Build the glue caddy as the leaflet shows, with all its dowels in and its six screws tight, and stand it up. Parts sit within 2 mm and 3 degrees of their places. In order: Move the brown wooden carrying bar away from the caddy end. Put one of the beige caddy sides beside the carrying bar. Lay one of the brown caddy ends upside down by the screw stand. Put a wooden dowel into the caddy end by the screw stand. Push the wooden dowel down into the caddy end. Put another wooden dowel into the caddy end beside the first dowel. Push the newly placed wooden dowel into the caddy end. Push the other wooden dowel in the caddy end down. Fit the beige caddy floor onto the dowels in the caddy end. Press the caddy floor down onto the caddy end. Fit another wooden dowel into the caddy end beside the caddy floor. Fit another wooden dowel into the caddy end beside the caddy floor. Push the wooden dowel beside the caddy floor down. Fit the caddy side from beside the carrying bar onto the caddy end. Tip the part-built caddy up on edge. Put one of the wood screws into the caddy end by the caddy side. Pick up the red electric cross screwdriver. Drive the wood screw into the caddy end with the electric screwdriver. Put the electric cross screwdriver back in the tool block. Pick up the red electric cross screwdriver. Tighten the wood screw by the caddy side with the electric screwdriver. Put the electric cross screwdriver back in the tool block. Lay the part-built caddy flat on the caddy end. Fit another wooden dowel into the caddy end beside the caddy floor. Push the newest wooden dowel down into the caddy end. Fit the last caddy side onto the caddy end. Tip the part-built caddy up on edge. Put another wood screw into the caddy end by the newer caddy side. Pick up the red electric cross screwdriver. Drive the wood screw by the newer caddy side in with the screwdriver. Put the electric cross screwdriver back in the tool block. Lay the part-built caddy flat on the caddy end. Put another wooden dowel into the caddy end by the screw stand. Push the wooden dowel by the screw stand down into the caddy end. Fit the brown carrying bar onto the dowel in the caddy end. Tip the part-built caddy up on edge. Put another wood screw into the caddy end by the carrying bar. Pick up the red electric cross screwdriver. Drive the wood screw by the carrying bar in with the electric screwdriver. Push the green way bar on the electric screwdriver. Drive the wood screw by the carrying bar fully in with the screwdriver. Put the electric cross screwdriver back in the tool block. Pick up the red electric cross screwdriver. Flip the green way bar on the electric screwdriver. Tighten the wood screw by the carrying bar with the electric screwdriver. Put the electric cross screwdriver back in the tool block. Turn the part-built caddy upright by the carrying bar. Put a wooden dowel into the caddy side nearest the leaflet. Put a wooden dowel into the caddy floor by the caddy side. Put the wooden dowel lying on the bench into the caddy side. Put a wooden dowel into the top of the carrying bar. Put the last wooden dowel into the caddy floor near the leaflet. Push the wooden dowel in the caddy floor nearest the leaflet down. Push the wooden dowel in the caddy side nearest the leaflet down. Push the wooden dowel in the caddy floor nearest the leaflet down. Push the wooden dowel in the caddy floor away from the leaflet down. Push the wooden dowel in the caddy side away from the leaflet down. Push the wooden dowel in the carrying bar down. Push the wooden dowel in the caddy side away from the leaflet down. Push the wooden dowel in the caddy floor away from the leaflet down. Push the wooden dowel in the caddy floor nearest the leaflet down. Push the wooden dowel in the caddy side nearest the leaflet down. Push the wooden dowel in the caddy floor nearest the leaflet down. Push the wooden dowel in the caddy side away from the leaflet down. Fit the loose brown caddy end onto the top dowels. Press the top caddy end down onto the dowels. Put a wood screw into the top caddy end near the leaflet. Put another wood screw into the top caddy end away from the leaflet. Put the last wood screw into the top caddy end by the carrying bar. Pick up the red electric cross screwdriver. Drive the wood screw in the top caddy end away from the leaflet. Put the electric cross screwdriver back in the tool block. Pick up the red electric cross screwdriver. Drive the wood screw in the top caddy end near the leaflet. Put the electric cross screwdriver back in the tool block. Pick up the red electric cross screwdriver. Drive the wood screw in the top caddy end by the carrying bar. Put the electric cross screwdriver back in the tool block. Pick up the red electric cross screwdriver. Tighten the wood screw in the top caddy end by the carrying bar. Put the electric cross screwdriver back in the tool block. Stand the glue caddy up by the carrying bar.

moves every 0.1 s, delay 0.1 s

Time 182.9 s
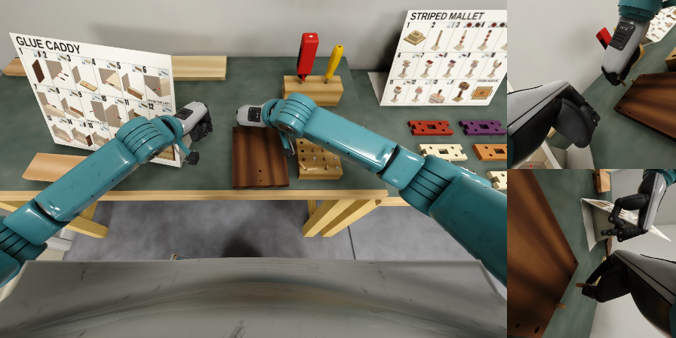C562 R498631363510577563401500516000t515541624i516560625m506544568e577590290 L468627349519594528470533410000t521456580i518453624m506457575e400596263 E500562

R492509505
R495506502
hold
R500502500
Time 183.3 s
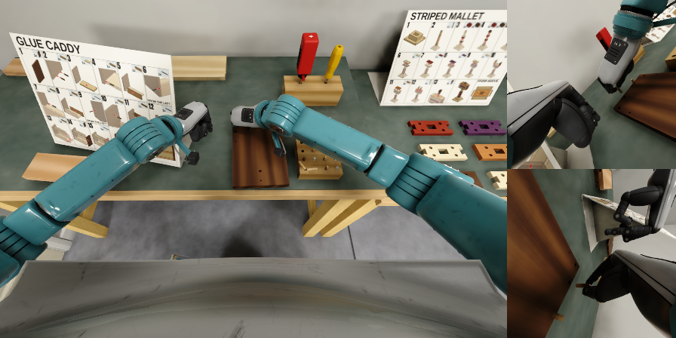C562 R496634364510577563401500516000t514541624i516560625m506544568e573590291 L468626349519594528470533410000t521456580i518453624m506457575e400596263 E500562

hold
R500500500
hold
R500500500500500501500
R500501500499500503500
R501503500499500504500
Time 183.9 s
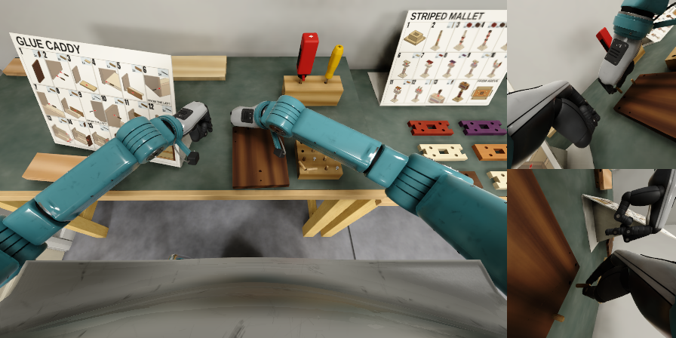C562 R496634364509577563401499516000t514541624i516560625m506544568e574591290 L468626349519594528470533410000t521456580i518453624m506457575e400596263 E500562

R502503500498500504500
R502504500498500505500
R502503501498500505500
R501504500498500505500
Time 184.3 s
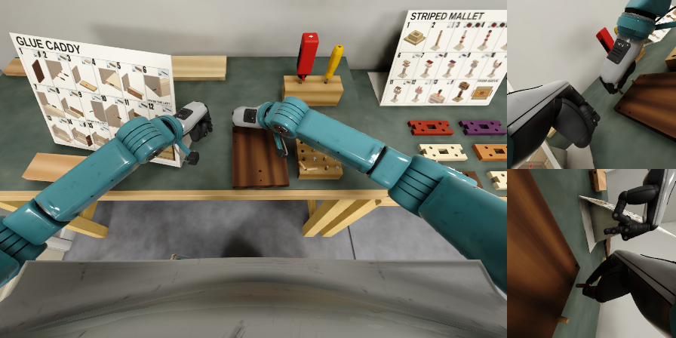C562 R496635364505579561401494516000t514541624i516560625m506544568e575591290 L468626349519594528470533410000t521456580i518453624m506457575e400596263 E500562

R501503500498500505500
R501503500499500504500
R501502501499500503500
R500502501499500502500
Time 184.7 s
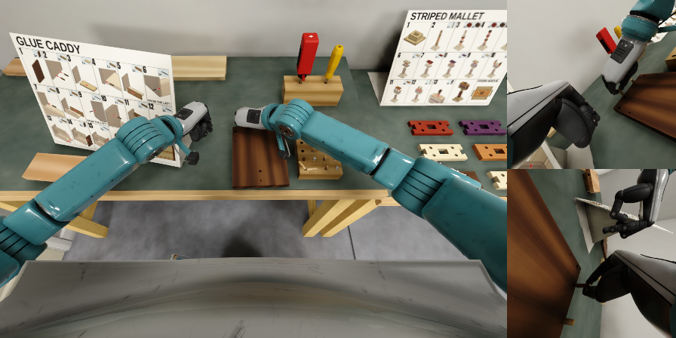C562 R497637364499580559402487516000t514541624i516560625m506544568e576591289 L468626349519594528470533410000t521456580i518453624m506457575e400596263 E500562

R500500501500500502500
R500500500
hold
hold
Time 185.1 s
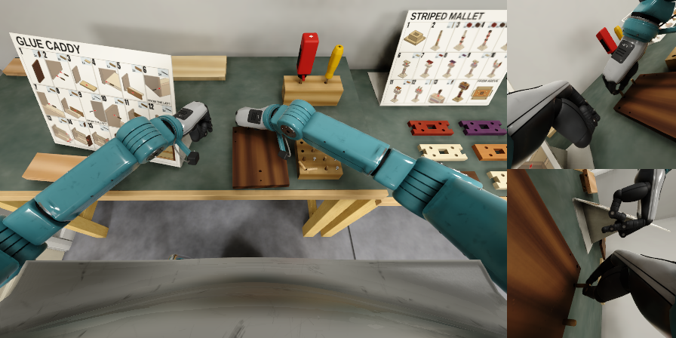C562 R497637364497581559403485516000t514541624i516560625m506544568e577591289 L468626349519594528470533410000t521456580i518453624m506457575e400596262 E500562

R499501500
R499502499
R499502499
R500502499
R500502500
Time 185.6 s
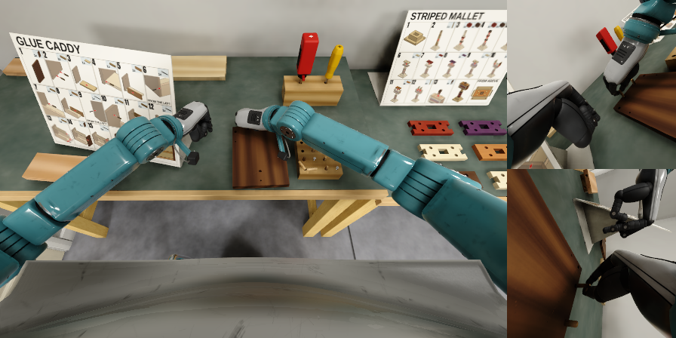C562 R496638364497581559403485516000t514541624i516560625m506544568e576591289 L468626349519594528470533410000t521456580i518453624m506457575e400596263 E500562

R500503500
R499503500
R499503500
hold
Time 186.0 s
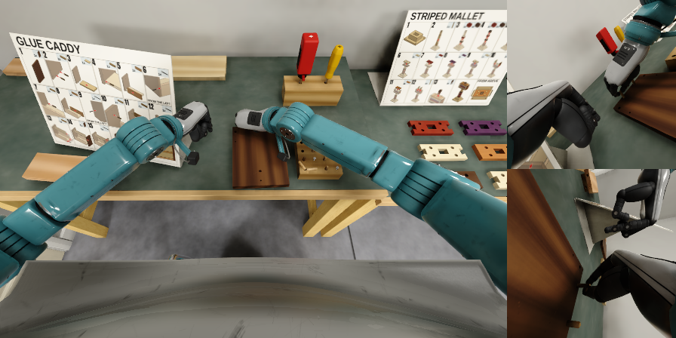C562 R496639364497581559403485516000t514541624i516560625m506544568e576592289 L468626349519594528470533410000t521456580i518453624m506457575e400596263 E500562

hold
Rt502502499i500497499
hold
hold
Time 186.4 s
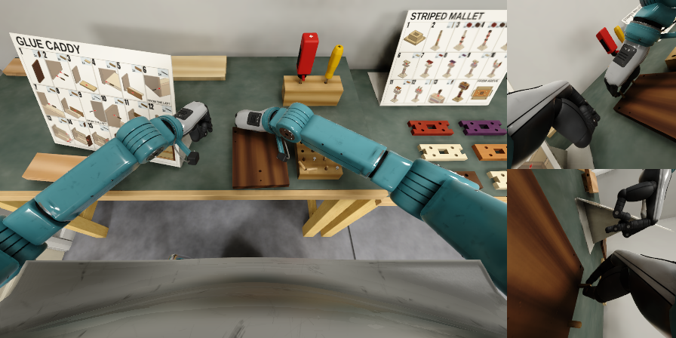C562 R496639364497581559403485516000t513540624i516559624m506544568e576592289 L468627349519594528470533410000t521456580i518453624m506457575e400596263 E500562

R500502499
R500503499
R500504499
hold
R500502500t502504500
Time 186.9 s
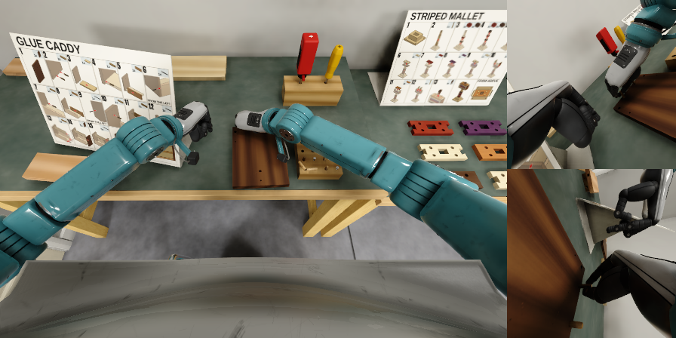C562 R496640364497581559403485516000t513540624i516559624m506544568e576592289 L468627349519594528470533410000t521456580i518453624m506457575e400596263 E500562

Rt502505499i500497499
Rt503506499i501496499m500501499
Ri501495499m500501498
Rt502504499i501496499
Rt500501500i500499500m500499500
Rt500499500i500501500m500499501
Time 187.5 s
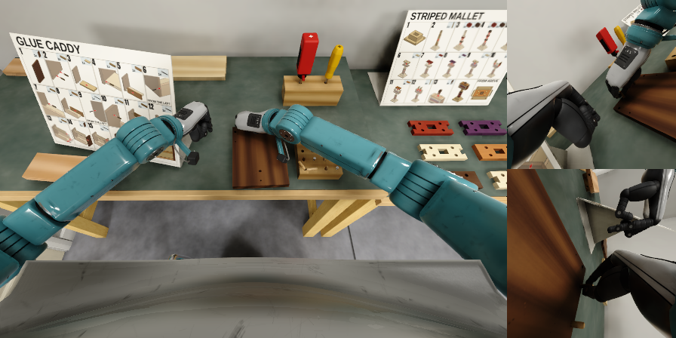C562 R496641364497581559403485516000t513540625i516560625m506544567e575592289 L468627349519594528470533410000t521456580i518453624m506457575e400596263 E500562

Rt500499500i500502500
Rt500498500i499502500m500500501
R500500500t500497500i499503500
hold
Rt501493500m500500502
Ri500500501
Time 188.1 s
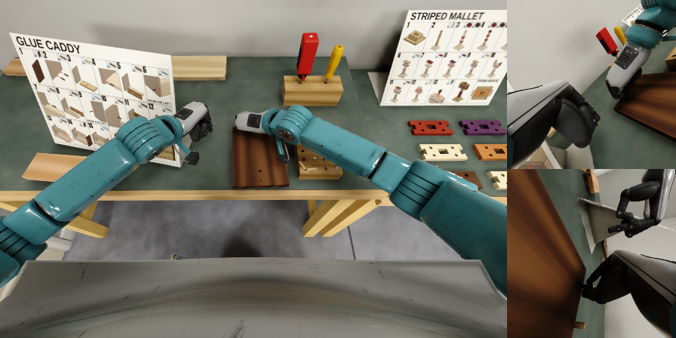C562 R496641364497581559403485516002t513536625i515563625m506544568e575592288 L468626349519594528470533410000t521456580i518453624m506457575e400596263 E500562

Rm500501503
Rt501498500i500499500m500500502
Rm500500502
Rm500500502
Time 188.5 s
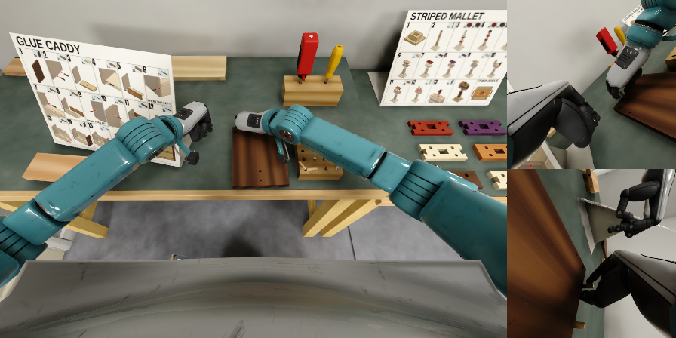C562 R496641364497581559403485516007t515531624i515562625m507544572e575592288 L468626349519594528470533410000t521456580i518453624m506457575e400596263 E500562

Rm500500502
Rm500500502
R500499500
R500495500
R500490500
R503486499500500499500
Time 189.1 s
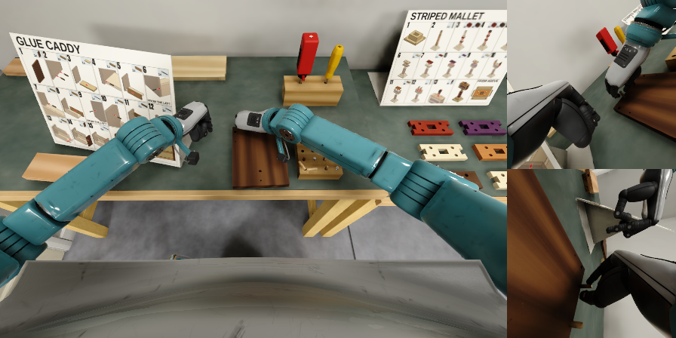C562 R496639364497581559403485516007t515531625i515562625m507544574e576592289 L468626349519594528470533410000t521456580i518453624m506457575e400596263 E500562

R508485498
R514489497500500498500
R519493496501500497500 L501500500
R522495496501500496500 L505500502
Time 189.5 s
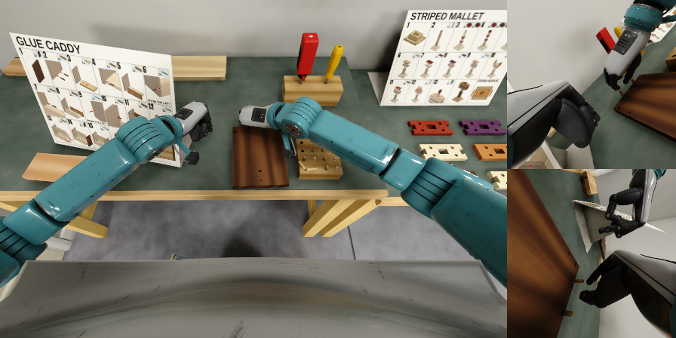C562 R501634363499581559402487516007t515531625i515562625m507544574e580590289 L468626349519594528470533410000t521456580i518453624m506457575e400596263 E500562

R523496496501500496500 L509500504
R523495496501500497500 L514501507
R523495496501500497500 L517503510
R524495496502500496500 L519502511
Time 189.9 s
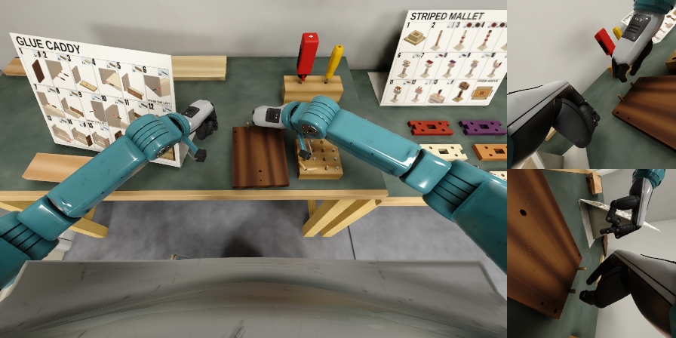C562 R512632361504579561402492516007t515531625i515562625m507544574e590588286 L474627352519594528470533410000t521456580i518453624m506457575e405598266 E500562

R524496496502500496500 L519502511
R523496496501500497500 L520502511
R521496497501500497500 L520503512
R518497497501500497500 L520503512e518500513
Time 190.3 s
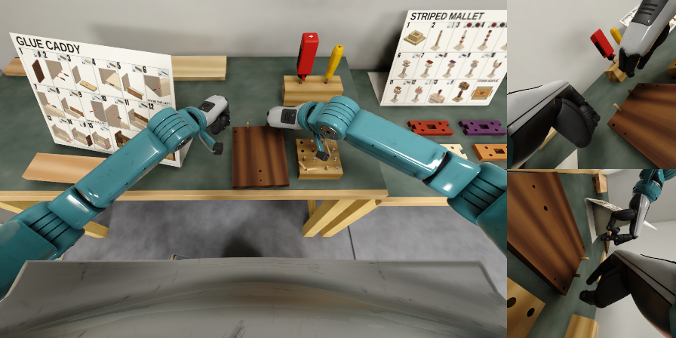C562 R521630360507578563401496516007t515531625i515562625m507544574e596586284 L481628356519594528470533410000t521456580i518453624m506457575e411599270 E500562

R515498497 L520502512
R511499498500500498500 L519501512
R507499499 L518502511
R504500500 L517504510
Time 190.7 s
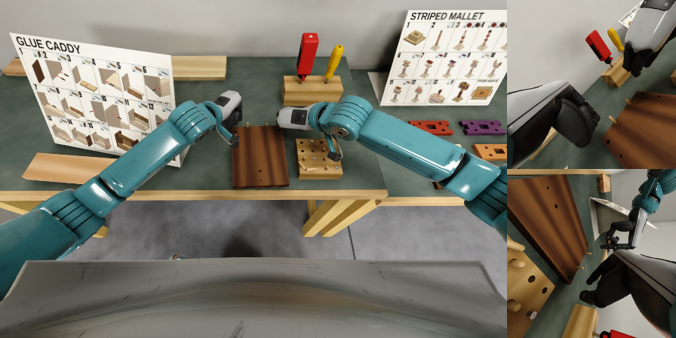C562 R527629359510577563401499516007t515531625i515562625m507544574e601584282 L490629362519594528470533410000t521456580i518453624m506457575e420599275 E500562

L514506508
R500500500 L509509504
L504510501
L500510500
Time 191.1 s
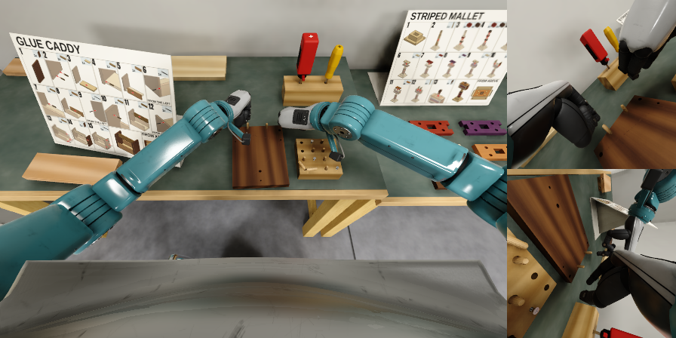C562 R527629359510577563401500516007t515531625i515562625m507544574e602584282 L495633364519594528470533410000t521456580i518453624m506457575e426600278 E500562

L499507501
L500504501
hold
hold
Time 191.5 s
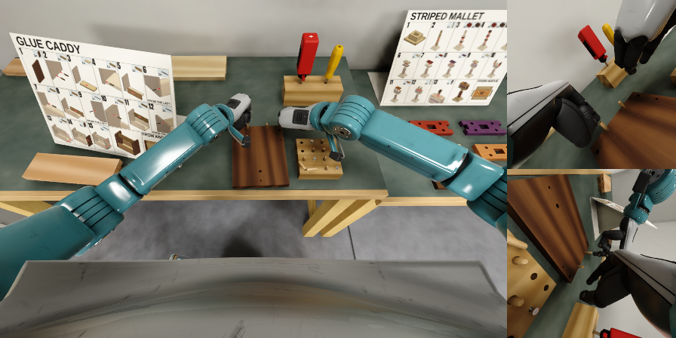C562 R527629359510577563401500516007t515531625i515562625m507544574e602584282 L495635365519594528470533410000t521456580i518453624m506457575e427600277 E500562

hold
L499501499
L498502499
L498502499
L499503500
L500503500
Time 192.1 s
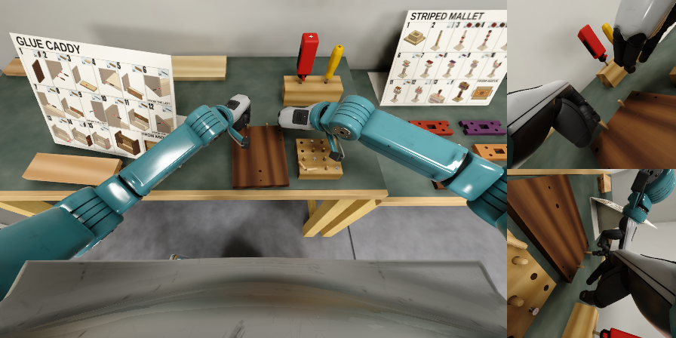C562 R527629359510577563401500516007t515531625i515562625m507544574e602584282 L494635364519594528470533410000t521456580i518453624m506457575e426600277 E500562

L501503500
L500504500
L500504500
Li499499500
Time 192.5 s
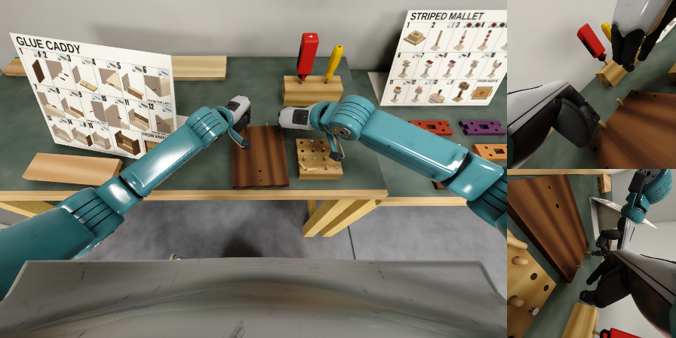C562 R527629359510577563401500516007t515531625i515562625m507544574e602584282 L494636364519594529470533411000t521456580i518453624m506457575e427600277 E500562

L500503500
hold
hold
Li499497501
hold
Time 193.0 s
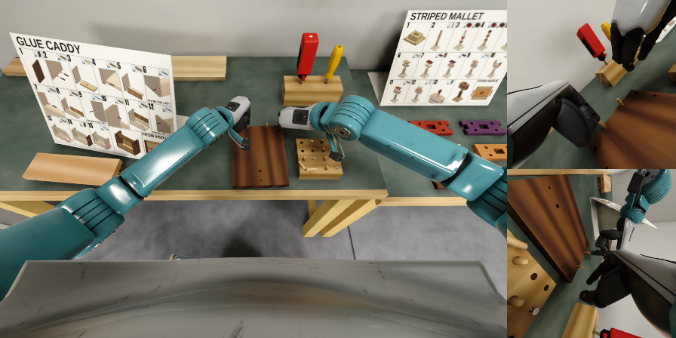C562 R527629359510577563401500516007t515531625i515562625m507544574e602584282 L494637365519594529470534411000t521456580i517454624m506457575e427600277 E500562

L500504500i499497501
L500505500
L500505500
L500506500
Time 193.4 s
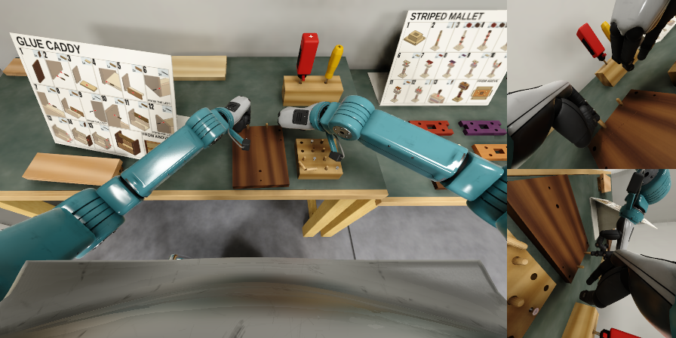C562 R527629359510577563401500516007t515531625i515562625m507544574e602584282 L495637365519594529470534411000t521456580i517452624m506457575e427601277 E500562

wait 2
L499505500
L499506499
L498507499i499497501
hold
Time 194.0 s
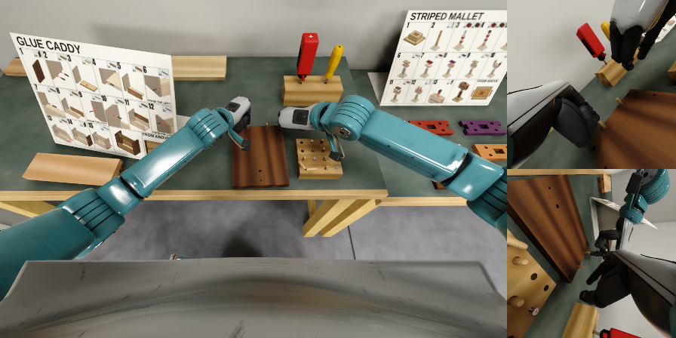C562 R527629359510577563401500516007t515531625i515562625m507544574e602584282 L495637365520594529470534411000t521456580i517452625m506457575e427601276 E500562

L498508500
L499509500
Li499499500
hold
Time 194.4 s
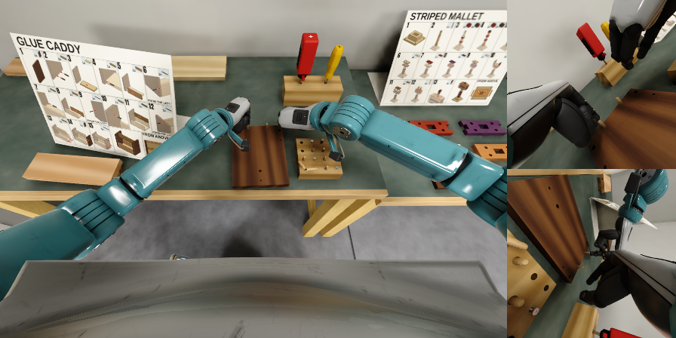C562 R527629359510577563401500516007t515531625i515562625m507544574e602584282 L494637365520594529470534411000t521456580i517452625m506457575e427601276 E500562

hold
L498508499i499497501
Li499496501
hold
Li499497501
